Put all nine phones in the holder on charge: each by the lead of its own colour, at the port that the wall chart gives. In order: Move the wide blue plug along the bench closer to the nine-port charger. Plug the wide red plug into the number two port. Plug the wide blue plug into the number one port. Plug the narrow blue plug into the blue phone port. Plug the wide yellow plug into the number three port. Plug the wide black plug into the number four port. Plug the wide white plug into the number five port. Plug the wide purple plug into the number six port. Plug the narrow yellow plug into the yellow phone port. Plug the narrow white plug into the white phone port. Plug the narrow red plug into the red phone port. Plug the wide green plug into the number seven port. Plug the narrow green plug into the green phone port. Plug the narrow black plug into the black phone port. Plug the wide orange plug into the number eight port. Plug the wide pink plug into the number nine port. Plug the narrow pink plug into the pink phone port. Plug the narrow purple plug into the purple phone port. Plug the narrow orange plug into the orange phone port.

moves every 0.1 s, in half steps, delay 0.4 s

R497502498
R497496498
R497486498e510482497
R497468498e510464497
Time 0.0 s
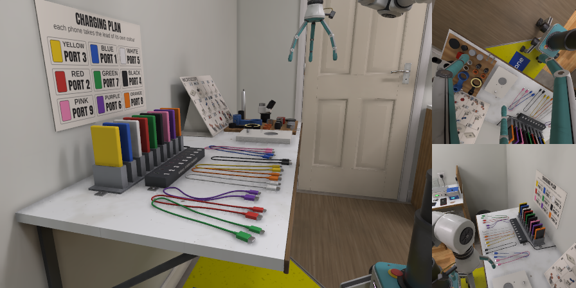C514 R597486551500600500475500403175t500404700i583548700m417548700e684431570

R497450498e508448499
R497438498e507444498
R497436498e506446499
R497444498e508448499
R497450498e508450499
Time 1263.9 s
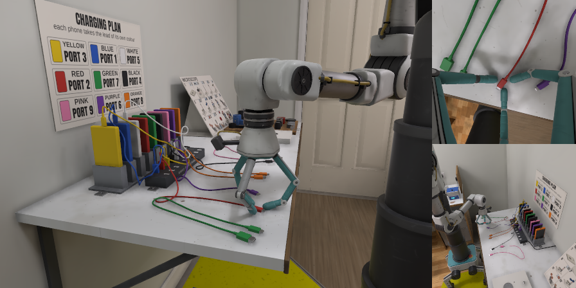C514 R521573384500600500548500588026t500479667i517510667m485509667e604503423

R503438500t500500501m499500501e486500495
R503438500t500499501e485500496
R502456501
hold
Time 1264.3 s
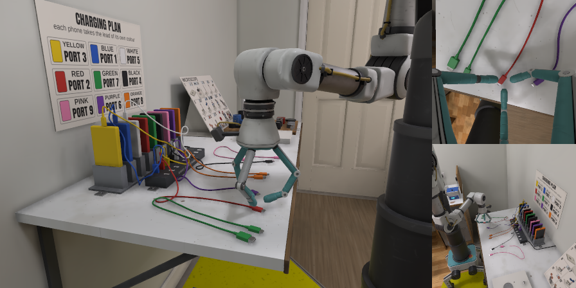C514 R521566384500600499548500588026t500481667i517510667m483510667e604503422

hold
hold
hold
Rt500497504i503501504m498502504
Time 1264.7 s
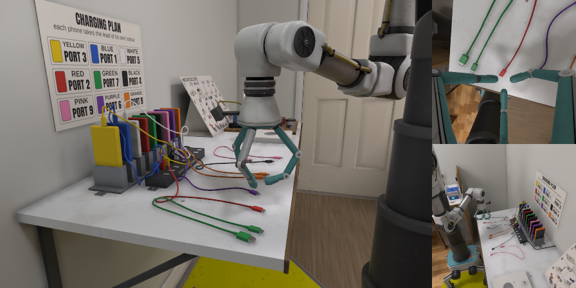C514 R521559384500600500548500588027t500480668i517510667m483510667e603503422

Rt500481519i516509519m484509519
Rt500454530i539522531m461523530
Rt500439524i548528525m452528525
Rt500452510i539523511m461523511
Ri526515501m474515501
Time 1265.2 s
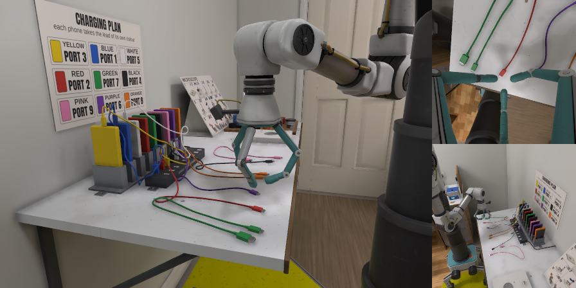C514 R521559384501600500548500588042t500472676i523514676m477514676e603503422

Rt500491499
hold
hold
Rt500503499i498498499m503498499
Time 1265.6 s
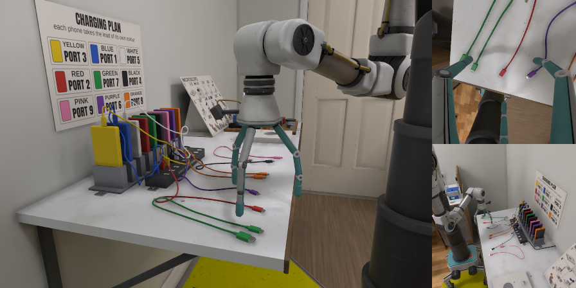C514 R521559384501600500548500588175t500406700i581547700m419547700e603503422

Rt500520505i483490506m518489506
Rt500523506i480488506m520488506
Rt500523505i480489505m520488505
Rt500523502i480488503m520488503
Rt500523502i480488502m520488502
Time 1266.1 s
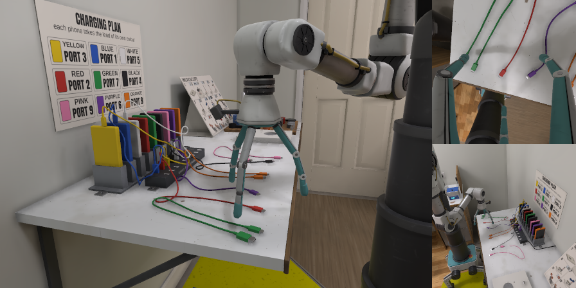C514 R521559384501600500548500588166t500411701i578545701m423545701e603503422

Rt500523500i480488501m520488501
Rt500519499i480489500m520489500
Rt500513498i480489498m520489498
Rt500510497i480489497m520489497
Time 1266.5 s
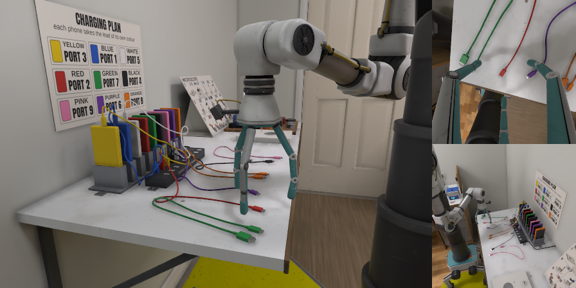C514 R521559384501600500548500588108t500441706i553531707m447530707e603503422

Rt500508497i480489496m520489496
Rt500508496i483490495m516491495
Rt500508496i488493495m511493495
R503502502500502500500i492495496m507495496
